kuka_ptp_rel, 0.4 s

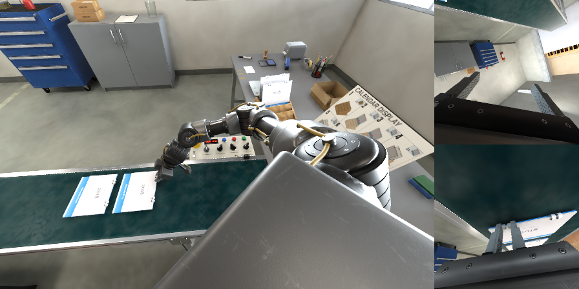R joints 55 38 -81 94 -40 -23 74, 568 -154 19, 37 43 -82, -76 65 0, 18. L joints 45 30 -37 135 -30 -100 46, 586 222 384, 96 15 -22, -2 85 52, 110. Torso joints 694. Base. Head -46 49. Camera 105 -56 688, 46 -47 -75, -72 -70 0

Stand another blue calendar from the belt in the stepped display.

R: PTP_REL {A1 5.44, A2 1.87, A3 -0.21, A4 5.84, A5 -10.74, A6 0.17, A7 7.08}
R: GRIP(0.0)
L: PTP_REL {A1 0.06, A2 -0.09, A3 -0.02, A4 -0.03, A5 0.00, A6 -0.07, A7 -0.06}
